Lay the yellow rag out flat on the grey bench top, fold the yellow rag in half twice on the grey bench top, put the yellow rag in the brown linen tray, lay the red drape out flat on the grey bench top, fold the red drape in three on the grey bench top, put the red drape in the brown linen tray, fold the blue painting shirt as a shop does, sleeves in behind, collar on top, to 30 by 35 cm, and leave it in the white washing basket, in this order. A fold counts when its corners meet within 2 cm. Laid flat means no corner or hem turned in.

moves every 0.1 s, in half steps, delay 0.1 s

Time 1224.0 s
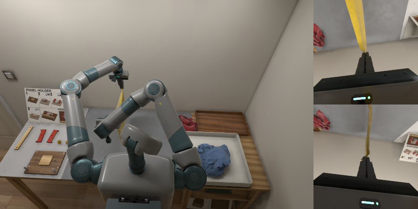C544 R436740471504553585400500504002e502662440 L439742543501597526400500505002e388676456

hold
hold
hold
hold
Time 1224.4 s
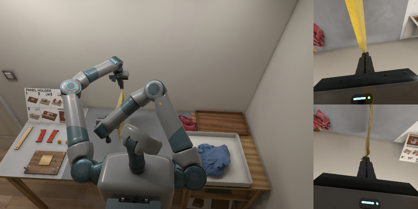C544 R436740471504553585400500504002e501662440 L439742543501597526400500505002e388676456

hold
hold
hold
hold
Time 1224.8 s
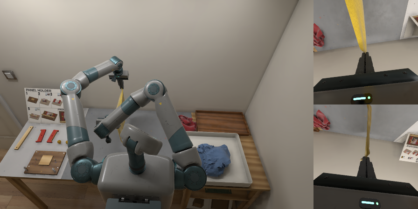C544 R436740471504553585400500504002e501662440 L439742543501597526400500505002e388676456

hold
hold
hold
hold
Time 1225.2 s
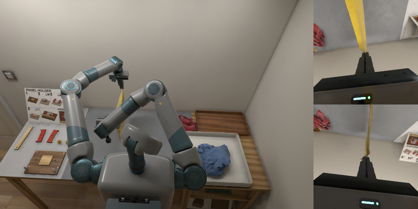C544 R436740471504553585400500504002e501662440 L439742543501597526400500505002e388676456

hold
hold
hold
hold
